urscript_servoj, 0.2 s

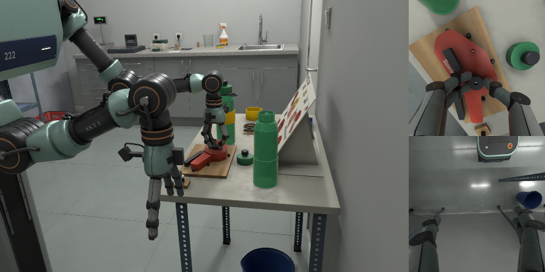R joints 27 0 88 0 -115 -90, 544 -237 163, 0 0 -100, 0 100 0, 126, tips 0 -75 146, 12 74 147, -12 74 147. L joints 24 13 72 12 -96 146, 546 342 64, 0 0 -100, 87 -50 0, 19, tips 0 19 146, 12 -17 146, -12 -18 147. Torso joints 835. Base. Camera 755 -786 536, -20 91 -36, 98 20 -5
servoj([0.4729, -0.0007, 1.5347, -0.0018, -2.0066, -1.5708]) # right
rq_move(0) # right
set_thumb([0.000, -0.075, 0.146]) # right
set_index([0.012, 0.074, 0.147]) # right
set_middle([-0.012, 0.074, 0.147]) # right
servoj([0.4270, 0.2317, 1.2514, 0.2093, -1.6789, 2.5460]) # left
rq_move(216) # left
set_thumb([0.000, 0.019, 0.146]) # left
set_index([0.012, -0.017, 0.146]) # left
set_middle([-0.012, -0.018, 0.147]) # left
set_torso([0.835])
set_base([0.000, 0.000, 0.0000])

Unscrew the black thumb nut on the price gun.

servoj([0.4264, 0.2313, 1.2536, 0.2088, -1.6809, 2.5467]) # left
set_thumb([0.000, 0.020, 0.146]) # left
set_index([0.012, -0.017, 0.147]) # left
set_middle([-0.012, -0.019, 0.147]) # left
